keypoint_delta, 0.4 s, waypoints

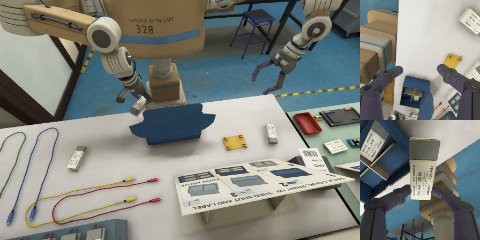R -149 523 450, 12 97 21, -86 0 51, 28, tips 0 -21 145, 0 24 146. L 332 462 482, -28 96 -2, 42 11 -90, 57, tips 0 37 146, 0 -37 147. Base. Camera 659, 1 83 55, 100 -1 0

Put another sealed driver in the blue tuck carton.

R509505485532484498573488502t500532484i500454473 L501500501501500495497499504t500500500i500499500 B500500500
